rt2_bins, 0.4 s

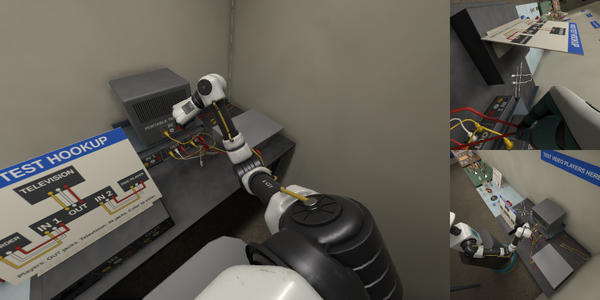R 573 -232 275, 55 3 -83, -7 100 0, 0, tips 15 43 125, 17 52 126, 7 45 63, -10 43 56, -22 42 51. Base. Head -38 45. Camera 68 -55 668, 53 -43 -73, -62 -79 1

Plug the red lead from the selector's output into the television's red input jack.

0 126 134 123 128 128 128 255 128 128 128 128 128 128 128 128 128 128 128 128 128 128 128 128 128 128 128 128
